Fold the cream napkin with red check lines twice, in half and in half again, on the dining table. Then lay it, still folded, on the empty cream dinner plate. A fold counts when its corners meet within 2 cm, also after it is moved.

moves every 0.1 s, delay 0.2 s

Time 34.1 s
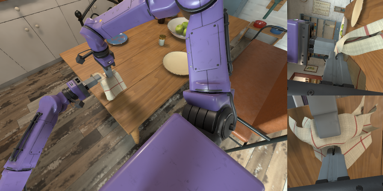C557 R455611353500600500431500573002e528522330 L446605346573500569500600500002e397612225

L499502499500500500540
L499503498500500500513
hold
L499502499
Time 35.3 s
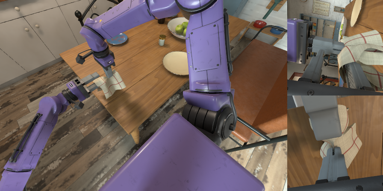C557 R455611353500600500431500573002e528522330 L446606345573500569500600500043e397612224

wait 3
L494500494
L488501488
L481503482e494504481
L479505479501500502500
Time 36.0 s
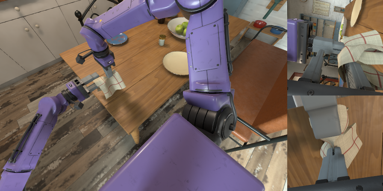C557 R455611353500600500431500573002e528522330 L445606344573500569500600500043e397612224

L480506479507502510500
L482506482514505520503
L485505485520507527500
L488505488522508531503e498499497
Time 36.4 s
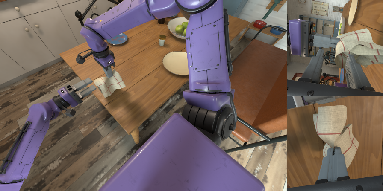C557 R455611353500600500431500573002e528522330 L438608337573502568494600504044e394613217

L490506490523508532500
L492506491523508533504
L493506493523508533500
L494505494522507533504e497497499
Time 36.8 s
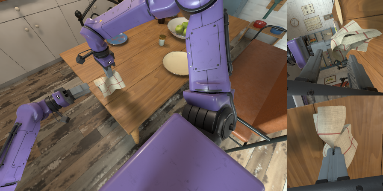C557 R455611353500600500431500573002e528522330 L433610333577512563461586532054e393613215

L496505496522507532500e495494499
L498505497522507532500e493491498
L500504498522508532500e493490498
L500503499522508531500e496494499
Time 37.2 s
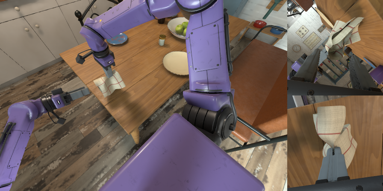C557 R455611353500600500431500573002e528522330 L431612331575525561436553556057e392611214

L501503500520507528500
L502502502516505523503
L501501501510503515500
L501500501
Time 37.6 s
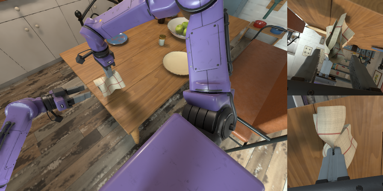C557 R455611353500600500431500573002e528522330 L431613331570535563430511571057e390609214

hold
hold
L500500500500500500500
R500500500
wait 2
L500500504504500495495
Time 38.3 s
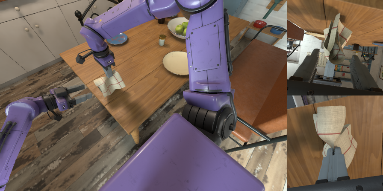C557 R455611353500600500431500573002e528522330 L432613331567538564431500573060e389608214

L501502509509500491490
L501505516512500487500e516520507
L501507521513500487500e518518512
L503507524512500487500e518514516
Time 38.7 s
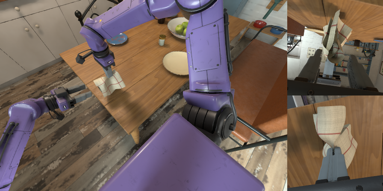C557 R455611353500600500431500573002e528522330 L432613333570529566431500573050e391610214

L506506523511499489500e517512517
L509503519507499493500
L511501516
L513500513501500499500
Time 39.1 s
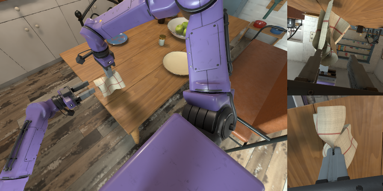C557 R455611353500600500431500573002e528522330 L433616341573509568431500573050e397616219

L513500513
L513499512
L511498511
L509495508
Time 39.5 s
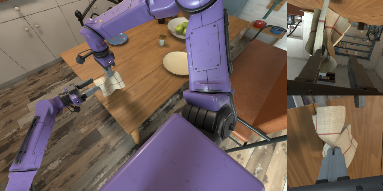C557 R455611353500600500431500573002e528522330 L438616346573507568431500573050e400617224

L506492506
L503488504
L501487503
L499487502
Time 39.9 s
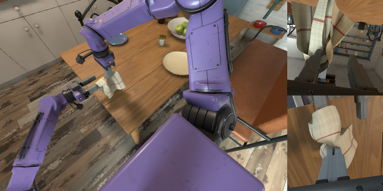C557 R455611353500600500431500573002e528522330 L441614349573507568431500573050e401616227

L499489502
L499493501
hold
hold
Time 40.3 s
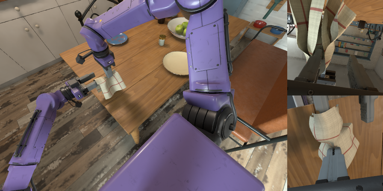C557 R455611353500600500431500573002e528522330 L440610350572507569431500573050e400613228

hold
hold
hold
hold
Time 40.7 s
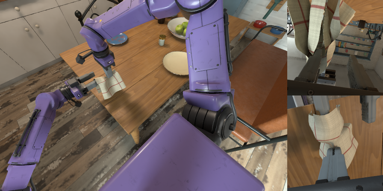C557 R455611353500600500431500573002e528522330 L440609350573507569431500573050e400613228

hold
hold
hold
hold
L500499500
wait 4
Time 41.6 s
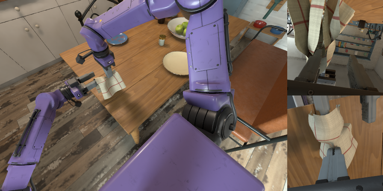C557 R455611353500600500431500573002e528522330 L440609350573507569431500573050e400613228

R494500506 L494500505498500503500
R488500511501500501500 L487501511497500506500e499489511
R482499517505500505500 L481500516499499511500e499484516
R480500519510500509500 L478499518502499516500e500482517
R480499521513500512500 L478497518505499520500
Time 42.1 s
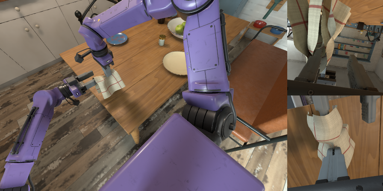C557 R452611355499600501431499573002e526523331 L438609352572511568431498573050e400611230

R480499521514500514500e501496496 L479496518507498521500
R479499522514500514500 L478496519508498520500
R477499522515500514500 L477496521510498518500
R476499523516500515500 L476494522513499517500
